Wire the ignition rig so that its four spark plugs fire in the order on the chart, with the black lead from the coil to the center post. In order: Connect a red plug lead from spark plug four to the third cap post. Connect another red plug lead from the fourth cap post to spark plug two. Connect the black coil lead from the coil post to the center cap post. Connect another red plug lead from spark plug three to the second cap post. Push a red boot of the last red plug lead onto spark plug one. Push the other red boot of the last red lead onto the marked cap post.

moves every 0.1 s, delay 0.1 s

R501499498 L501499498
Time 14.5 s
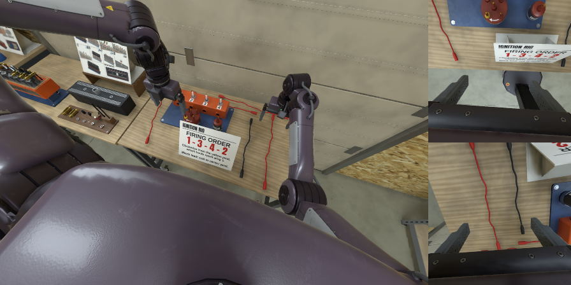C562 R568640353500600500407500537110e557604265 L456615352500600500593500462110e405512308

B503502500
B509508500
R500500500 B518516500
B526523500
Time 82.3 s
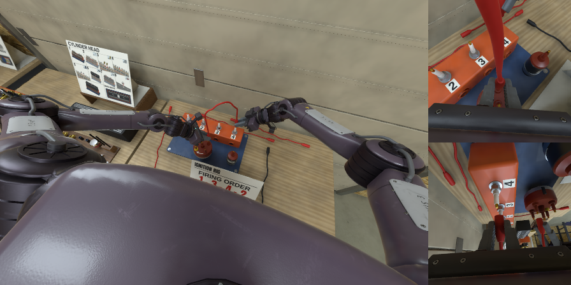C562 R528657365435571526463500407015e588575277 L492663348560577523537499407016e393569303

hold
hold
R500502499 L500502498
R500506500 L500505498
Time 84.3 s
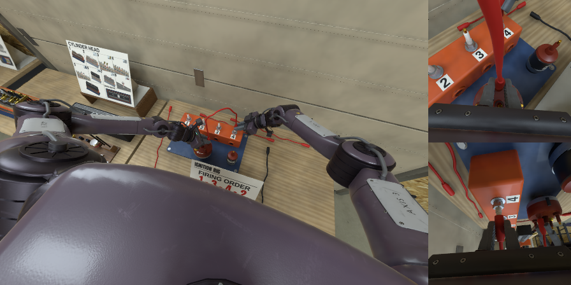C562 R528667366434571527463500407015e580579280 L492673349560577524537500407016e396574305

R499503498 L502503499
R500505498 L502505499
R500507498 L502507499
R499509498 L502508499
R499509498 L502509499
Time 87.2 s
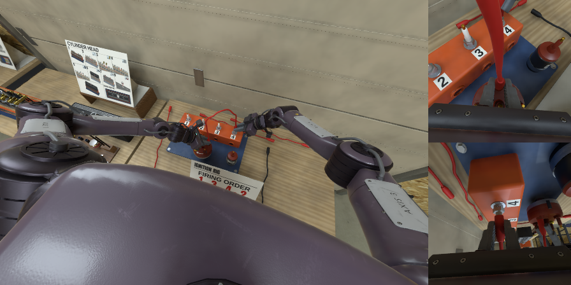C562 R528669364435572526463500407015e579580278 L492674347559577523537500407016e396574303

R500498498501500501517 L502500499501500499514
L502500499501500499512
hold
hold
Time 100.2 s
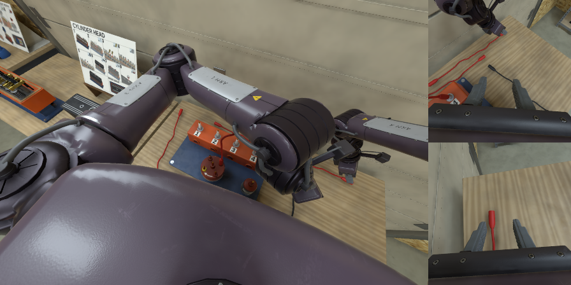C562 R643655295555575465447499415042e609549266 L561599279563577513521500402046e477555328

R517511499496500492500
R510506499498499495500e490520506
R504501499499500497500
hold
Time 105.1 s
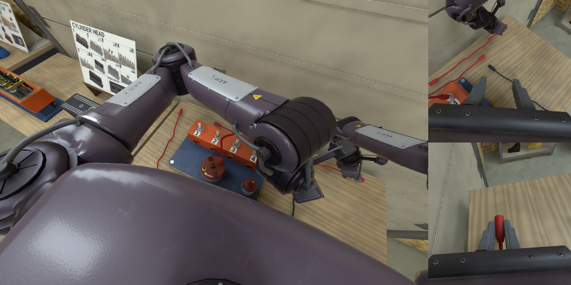C562 R653657294565567465449505414015e608558266 L561599279563577513521500402046e478555328

R504469498511498494500
R504469498511498494500
R505470498511497494500
R506470498512497493500
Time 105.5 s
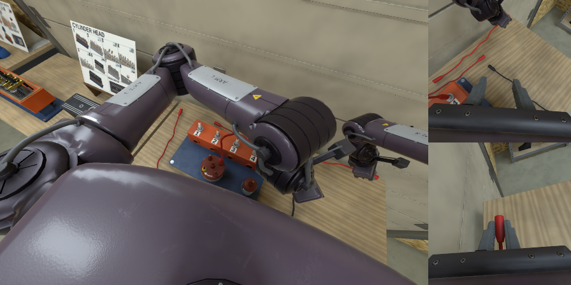C562 R655644293571566478452522415015e616547256 L561599279563577513521500402046e477555328

R506469497512498493500
R505468497511498494500
R504468498511497494500
R504468498512497494500
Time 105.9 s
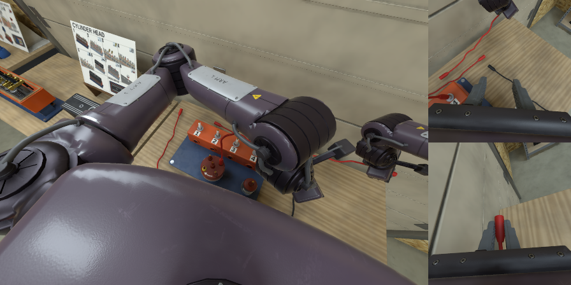C562 R658630293578562492459542419015e622540245 L561599279563577513521500402046e477555328

R505468497512497494500e506489474
R505469497512497493500
R504469497511498494500
R504471497510498495500
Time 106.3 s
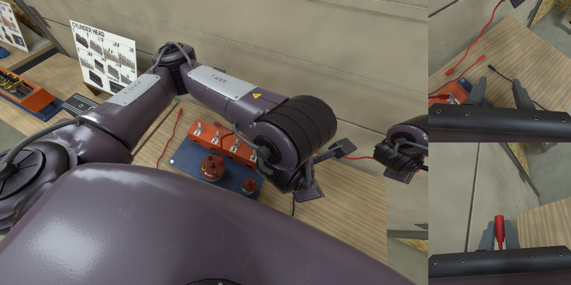C562 R661616292584554507468560427015e625535231 L561598279563577513521500402046e477554328

R503478498508498495500
R501486498505499497500
R499493499
R498497500501500499500
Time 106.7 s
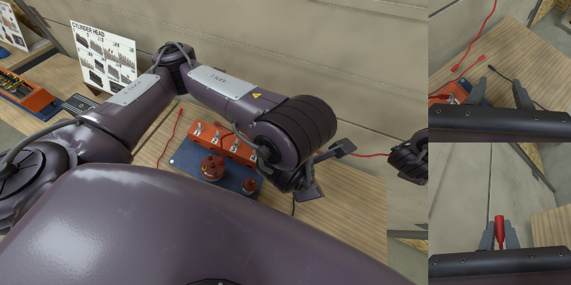C562 R663607291586548515473570434015e627535222 L561598279563577513521500402046e477555329

hold
hold
hold
hold
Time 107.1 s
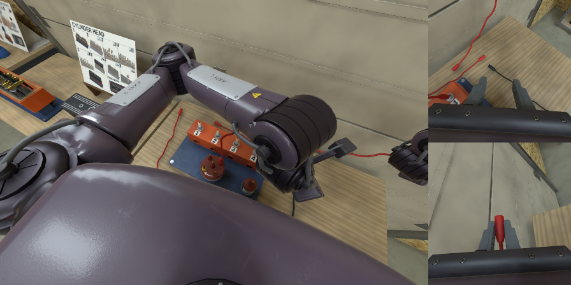C562 R663606291587547516474571434015e627535221 L561598279563577513521500402046e477555328

R499498500
R498498503 L498499501e496497502 B499500499
R497499506 L498499504 B497499498
R497499508500499500500 L497499506500499500500 B495498497
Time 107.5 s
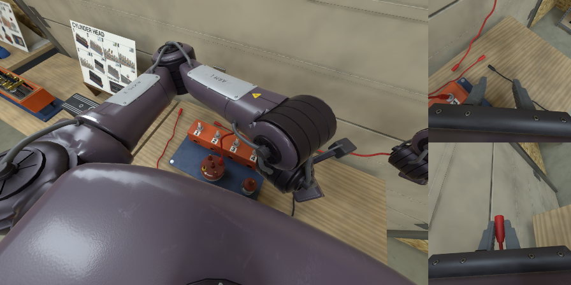C562 R663606292587547516474571434015e626535222 L561599279562577513521500402046e477554329

R497499510 L497499507 B494498496
R496498512500499500500 L497499508500499500500 B492497495
R495498515500498500500 L496500511 B491497494
R495498518 L496499513500499500500 B490497494
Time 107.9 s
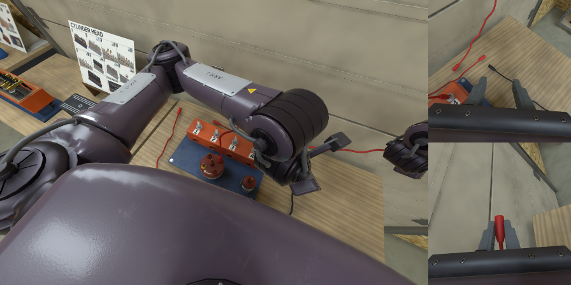C562 R662607297587547517474570434015e626534227 L560599283562577514522500403046e474555330

R495499520500499500500 L496499515500498499500 B489496493
R494499522500498500500 L495499517500498499500 B487495492
R494499523 L496499517501498500500 B486495492
R494498523501498500500 L496499517 B486496491
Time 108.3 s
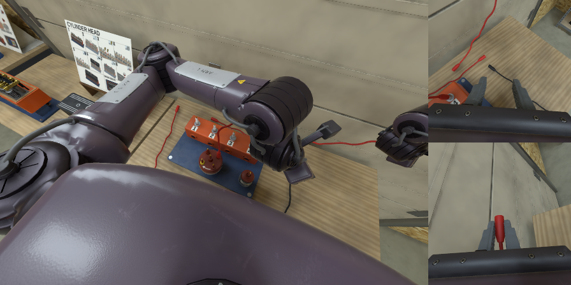C562 R661607306586547519476570433015e625533234 L559599290562577515524499403046e467556331

R493498525501498500500e492497523 L495499518500498500500 B486495491
R492499526500498500500 L494499519 B485495491
R492499527500498500500 L494500520500498500500 B485495491
R493499526500498500500 L494499519500498500500 B485495490
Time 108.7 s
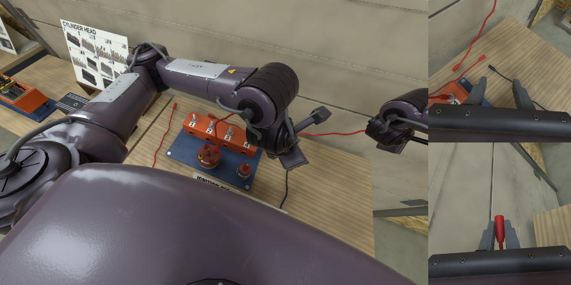C562 R659607318586547521478571433015e621532244 L558599298562577517527500404046e460557333

R493498525500497500500 L494499518500498500500 B485495490
R493498524 L494499518500498500500 B485495491
R492498523500498500500 L494499518500498499500 B486495491
R491499523500498500500 L494499517500498499500 B487495491
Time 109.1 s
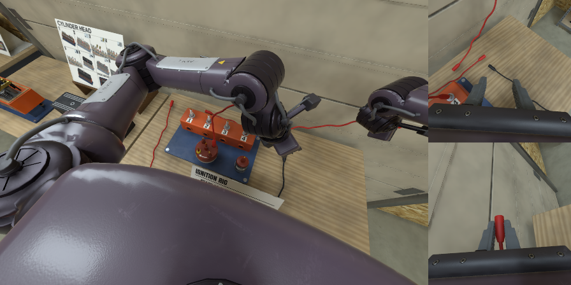C562 R656607329585547524480570432015e618533252 L556599307561577519530500405046e454558333

R492499522500498500500 L494500516500498500500 B487496492
R493499520e488501517 L495499514 B488497493
R494498517501499500500 L495499512500499500500 B490497494
R494497515501498500500 L495499511 B491497494
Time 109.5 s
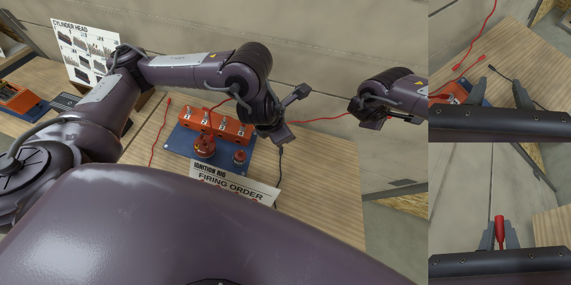C562 R653607339584548526481570431015e613534260 L554599314560577520532500405046e448559333

R495499512 L496499510500499500500 B492497495
R496499510 L496499507 B494497496
R496498507 L497499505501499500500 B495498497
R497499505 L498500504
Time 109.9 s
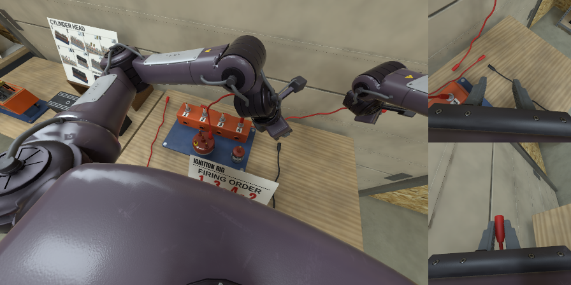C562 R652607345584547527482571431015e611535263 L553598319560577521533500406046e445559333

B499500499
hold
hold
hold
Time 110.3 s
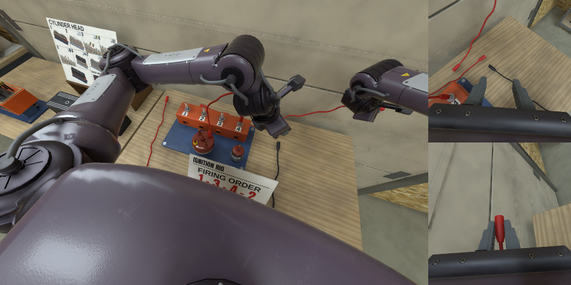C562 R652607347584547527482571431015e610535264 L552599320560577522534500406046e445559333

hold
hold
hold
hold
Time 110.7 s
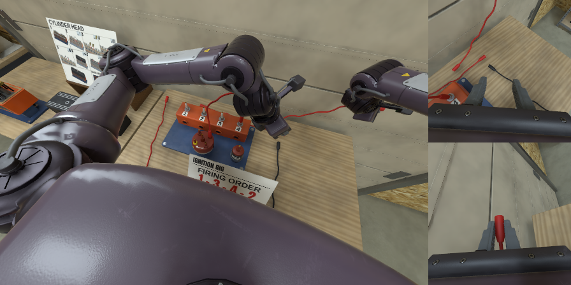C562 R651607347584547527482571431015e610535264 L552599320560577522534500406046e445559333

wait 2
R498496499
R498493499501500500500
R499488499
R499484499502500499500
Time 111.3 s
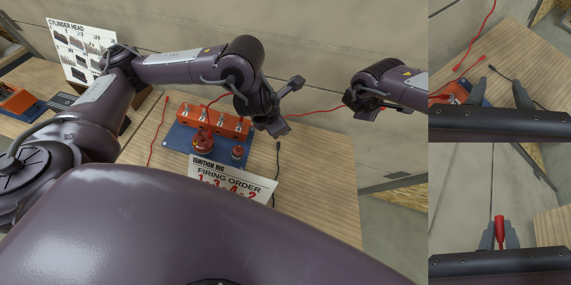C562 R651605347584547528482571432015e610534264 L552599320560577522534500406046e445559333

R499480499503500499500
R499478499503500499500
R499476499
R499475499502500499500
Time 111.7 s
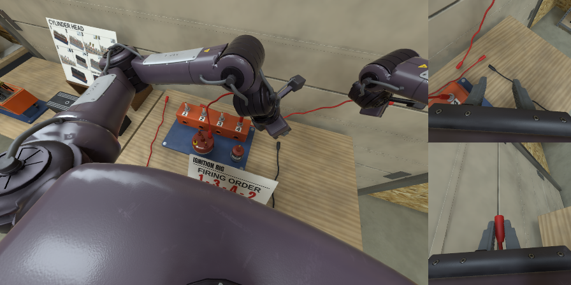C562 R651598347584545529483573434015e611531261 L552599320560577522534500406046e445559333

R499476499503500499500
R499478499
R499481499502500500500
R498484499502500500500e497493501
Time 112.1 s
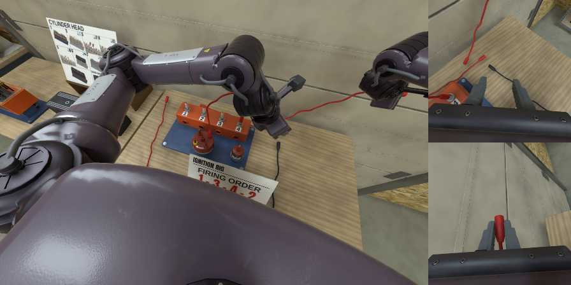C562 R652588347584544531484576436015e612527259 L552599320560577522534500406046e445559333

R498487499
R497489500
R497490500501501500500
R497490500
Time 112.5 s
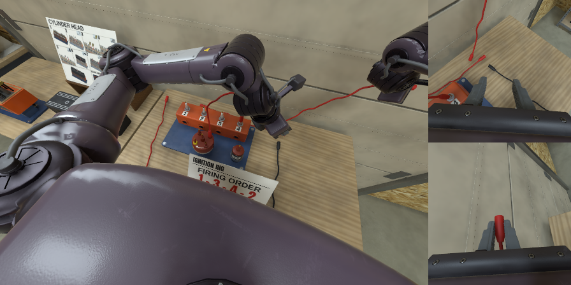C562 R651582347584543532484576438015e612524258 L552598320560577522534500406046e445559333

R496492500
R495493500
R495493500501500499500
R495493500
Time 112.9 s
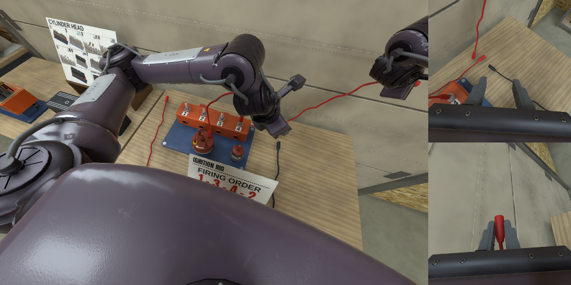C562 R650579347585543531484577438015e611523258 L552598320560577522534500406046e445559333

R495493501
R494493501
R494494501
R494494501
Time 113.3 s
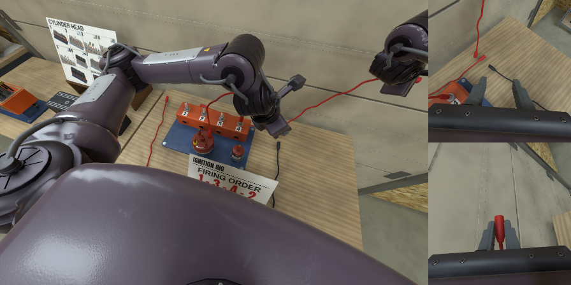C562 R649576348585542532484578439015e610522259 L552598320560577522534500406046e445559333

R494494501
R493494501
R493494500
R494494500501500500500
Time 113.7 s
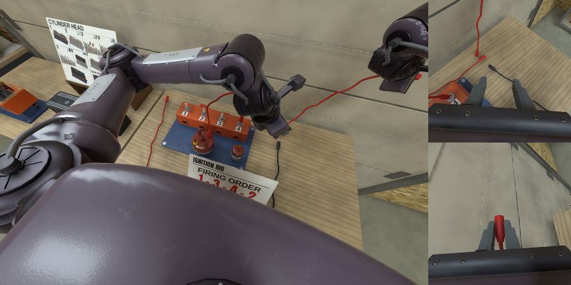C562 R646574349585542532484578439015e609521260 L552598320560577522534500406046e445559333

R494495501
R494495501
R494495501e494496505
R494494501
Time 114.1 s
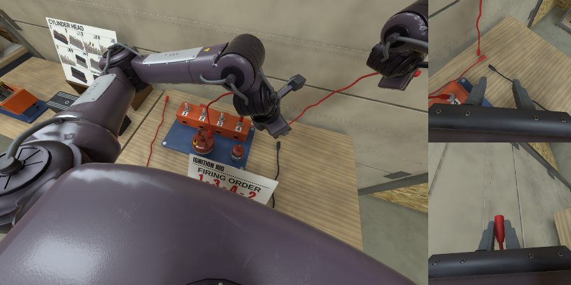C562 R644572350585542532484578440015e608521261 L552598320560577522534500406046e445559333

R495494500e493494505
R495493500
R495493500
R496494500501500500500
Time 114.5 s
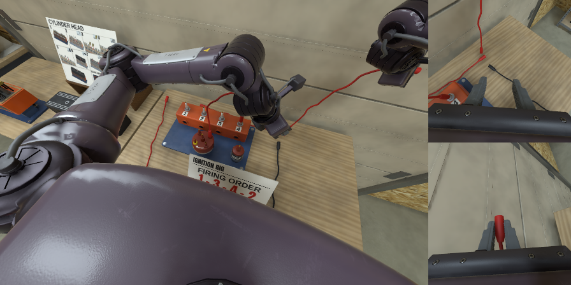C562 R643570350585542532484578440015e606518261 L552598320560577522534500406046e445559333

R496493500
R496492499
R497492499e495494502
R498491499
